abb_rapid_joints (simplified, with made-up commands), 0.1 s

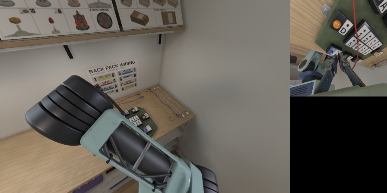R joints -76 44 -27 96 4 71 147, 293 294 91, -8 -52 -85, 99 -14 -1, 11. Torso joints 380. Head 2 42. Camera 4 138 683, 74 3 -67, 4 -100 0
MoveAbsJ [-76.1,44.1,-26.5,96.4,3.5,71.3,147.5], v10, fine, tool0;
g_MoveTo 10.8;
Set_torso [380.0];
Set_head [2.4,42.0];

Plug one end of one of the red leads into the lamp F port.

MoveAbsJ [-76.0,44.9,-26.4,95.5,3.5,72.1,147.6], v40, fine, tool0;
g_MoveTo 0.0;
Set_head [2.3,41.9];
